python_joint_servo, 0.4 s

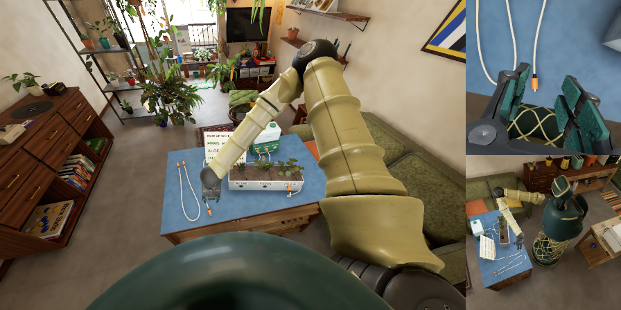R joints 110 15 43 129 -116 -45 -54, 511 17 134, 16 9 -98, -10 -99 -11, 45. Torso joints 715. Base. Head -11 48. Camera 128 -16 852, 66 -13 -74, -20 -98 0
arm.servo_j([1.919, 0.267, 0.745, 2.251, -2.021, -0.785, -0.939])
arm.gripper.move(0.045)
torso.move(0.715)
base.move(0.000, 0.000, 0.000)
head.move(-0.201, 0.833)

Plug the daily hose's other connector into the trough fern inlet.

arm.servo_j([1.859, 0.166, 0.696, 2.189, -2.029, -0.725, -1.126])
head.move(-0.202, 0.833)
